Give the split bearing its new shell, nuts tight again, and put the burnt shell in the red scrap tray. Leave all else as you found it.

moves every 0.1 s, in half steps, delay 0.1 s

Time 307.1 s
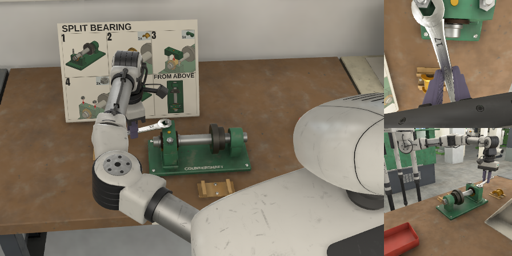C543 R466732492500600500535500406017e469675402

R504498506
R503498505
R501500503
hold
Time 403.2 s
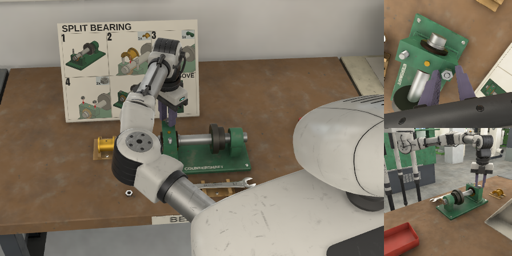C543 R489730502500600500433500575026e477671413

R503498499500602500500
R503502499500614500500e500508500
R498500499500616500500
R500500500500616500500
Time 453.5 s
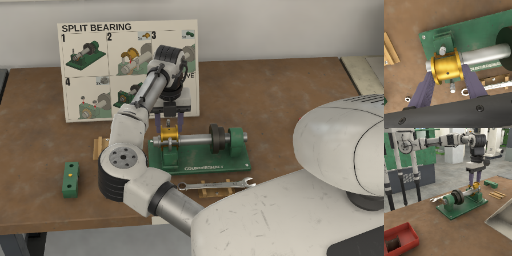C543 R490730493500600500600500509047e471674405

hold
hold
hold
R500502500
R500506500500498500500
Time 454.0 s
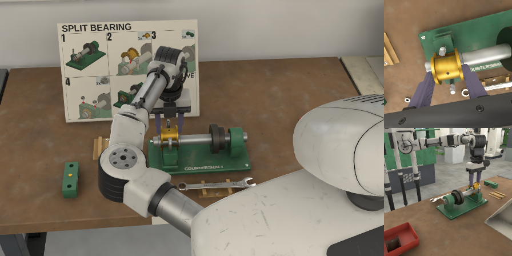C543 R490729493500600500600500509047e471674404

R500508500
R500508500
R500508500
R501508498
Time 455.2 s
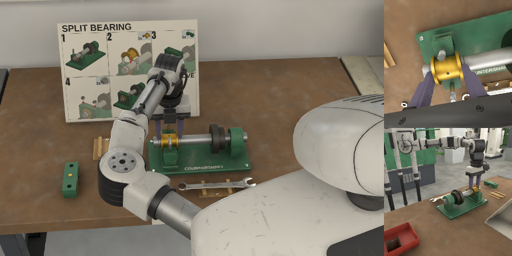C543 R490735493500600500599500510047e470677404

hold
hold
R498502499
R498504499
R501504498e500494500
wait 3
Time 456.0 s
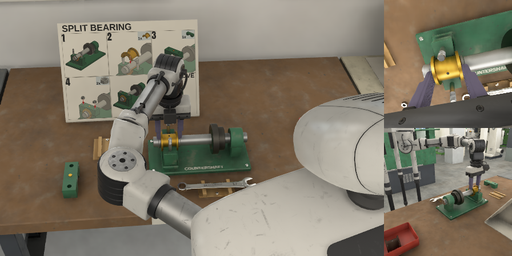C543 R490735493500600500599500510047e470676404

R501506498500500500514
R501506498500500500511
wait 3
R496506499498500499500
hold
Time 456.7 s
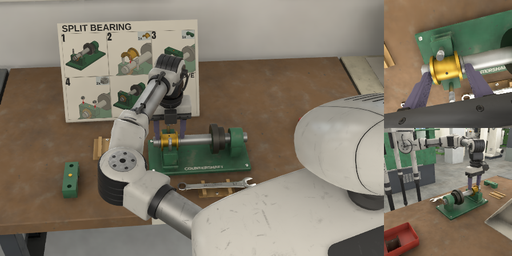C543 R491735493500600501599500510058e470676404

hold
R498494499
R498480499
R499470502
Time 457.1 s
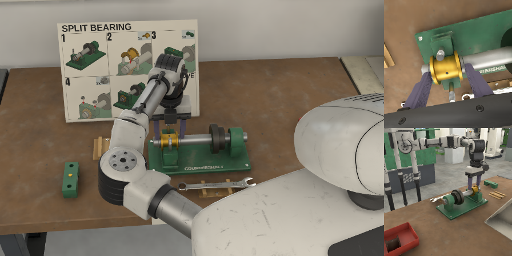C543 R490734492500600500599500510058e471675404

R500468500
R500468500
R496468499500498500505
R479472493500490500500
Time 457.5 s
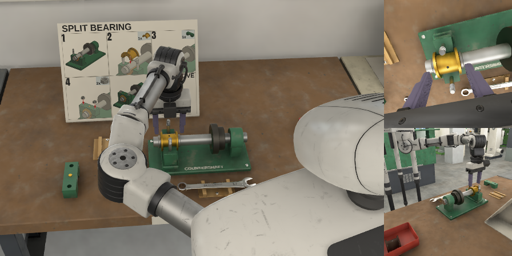C543 R490728493500600500599500510058e471673404

R461480485500482500504e492484480
R449486482500476500500
R450490480500474500507
R450494480500472500500
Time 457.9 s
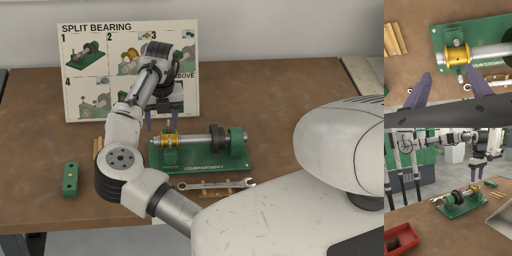C543 R484724490500600500598500520058e469671401

R450500480500472500510
R449504482500470500500e490496480
R453504483500468500504
R453504483499468502500
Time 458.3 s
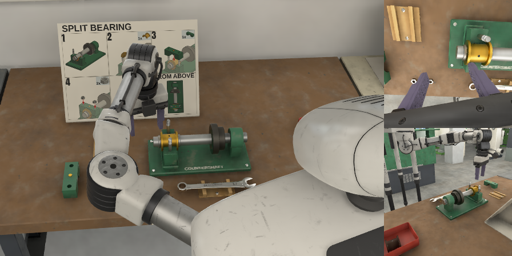C543 R474724486501600500592499539068e467671396

R455506483500468500504
R453508483500466500500
R454508481500464500504
R455508483500464500500e493498483
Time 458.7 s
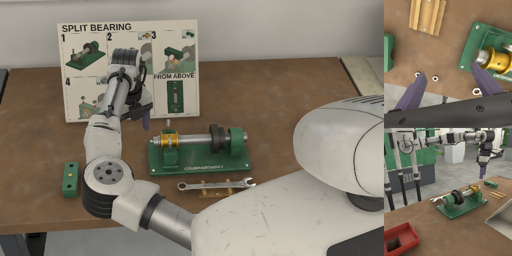C543 R465725483500600500580500560076e465671392

R457508484500464500505
R459508485500466500500
R459512483500466500504
R457514482500464500500
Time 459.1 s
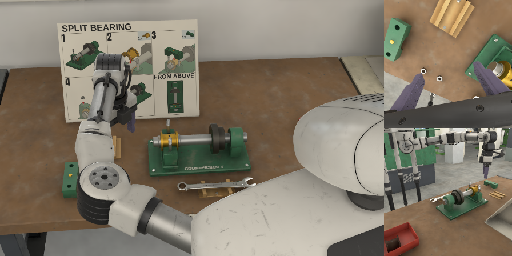C543 R456726479500600500563500578085e464671389

R457516482500464500505
R457516482500464500500e495502488
R456516481500464500504
R453516483499466502500
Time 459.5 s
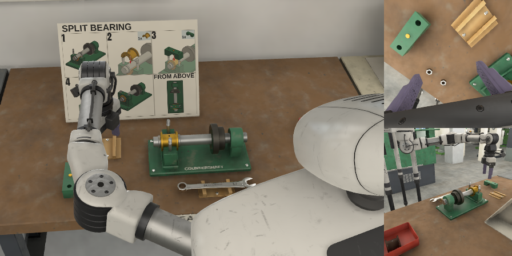C543 R447730476501600500542500591094e462673387

R451518482499466502505
R451520482500466500500
R446522478500464500504
R442524477500464500500e497510495
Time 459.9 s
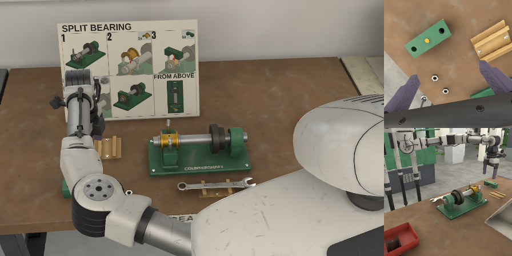C543 R436734472500600500516500599108e461676385

R440526478500464500503
R449528482500470500500
R464532486500480500500
R483530494499490502500
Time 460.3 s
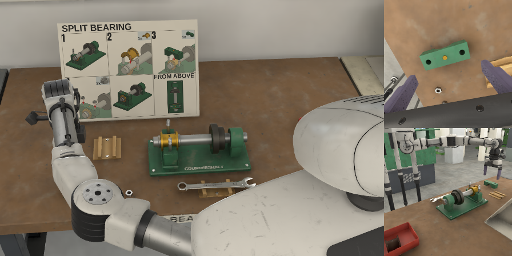C543 R426738468501600500495500600110e461678385

R494528498
R501526503
R502526501
R502516501
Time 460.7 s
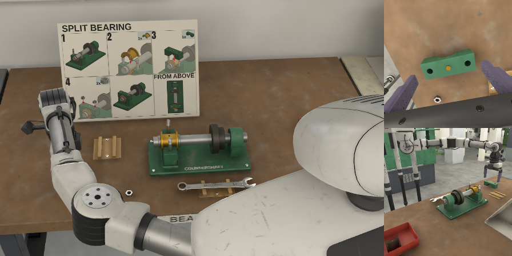C543 R424745467500600500490500600110e461682385

R500506500
hold
hold
R500506500
R500514500
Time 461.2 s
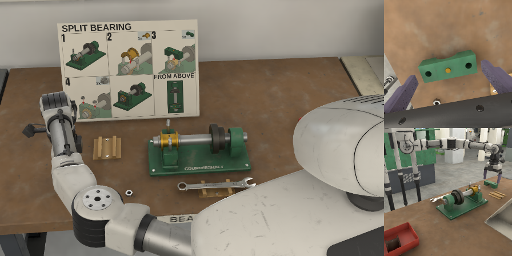C543 R424746467500600500490500600110e461682385

R501522498
R501526498e499506497
R500528500
R499528502
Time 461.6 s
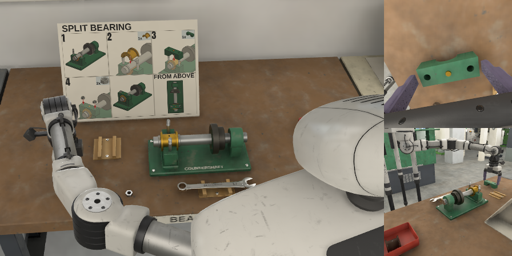C543 R424750467500600500490500600110e461684385

R500526500
R498520499500498500500
hold
hold
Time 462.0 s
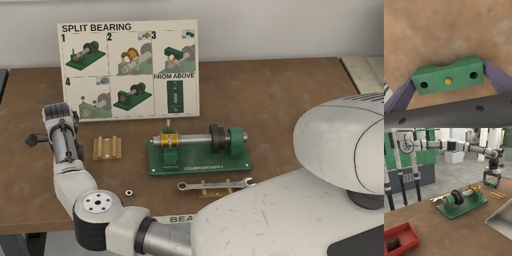C543 R424755467500600500489500599110e461686386

hold
R500500500500500500460
R500500500500500500460
R500500500500500500460
hold
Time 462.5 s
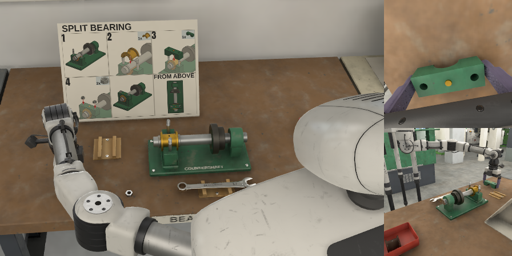C543 R424755467500600500489500599103e461686386

R500500500500500500490
R500500500500500500490
R500500500500500500490
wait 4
R500492500
R500486500
R499478502
R502474501
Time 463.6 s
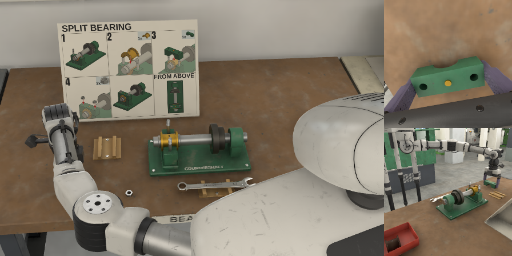C543 R424754467500600500489500599102e461686385

R508464502
R511452504
R517442506e499466496
R522442505
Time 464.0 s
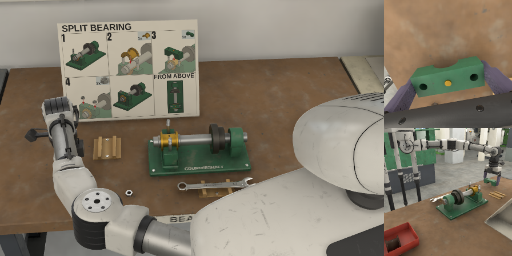C543 R426747468500600500489500599102e461682385

R527446509
R528450511500502500500
R531454514
R535456515e504474506
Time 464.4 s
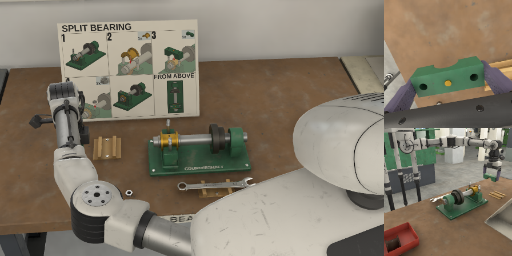C543 R431737470500600500490500600102e461677385

R541462515
R548466515
R555470520
R562470524e508480513
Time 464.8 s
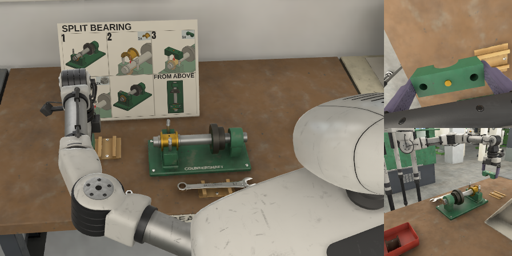C543 R439731473500600500490500600102e462673386

R570472529
R577472529
R581474530e512482523
R583476531
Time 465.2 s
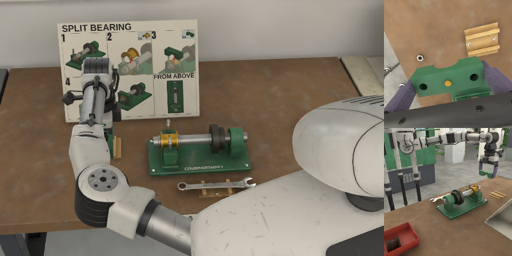C543 R452727478500600500490500600102e464670388

R583480531
R583482531e515488530
R575486528
R569486527
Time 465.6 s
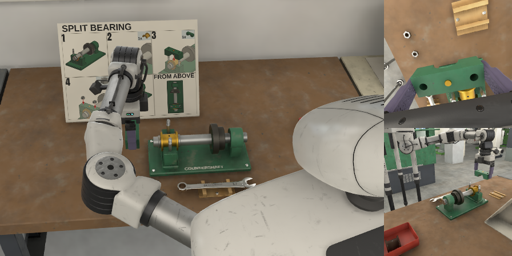C543 R470723485500600500490500600102e467667396

R562492524e515494526
R556494522
R553498519
R549498518
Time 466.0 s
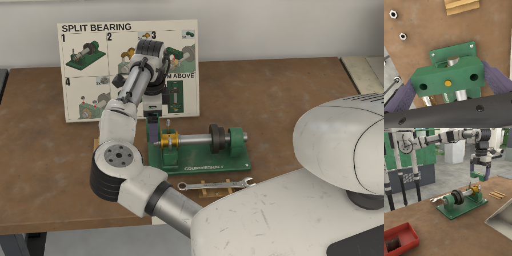C543 R482722490500600500490500600102e470667401

R539498515e513496517
R529498509
R517500506
R510502503
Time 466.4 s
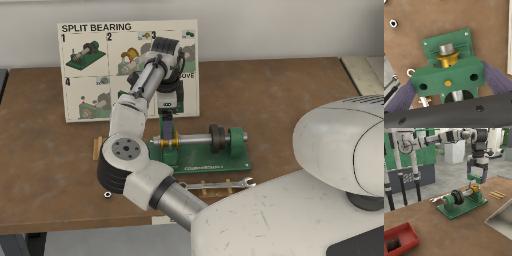C543 R489723492500600500490500600102e472666404

R504508501
R502508501
hold
R500498500
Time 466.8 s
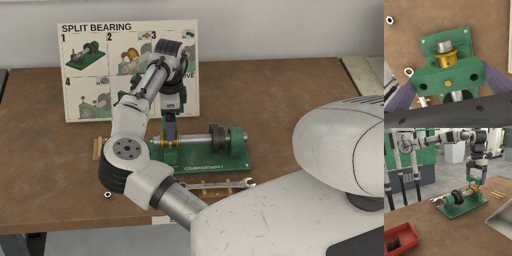C543 R490725493500600500490500600102e472668404

R500496500
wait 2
R500498500
hold
R500502500
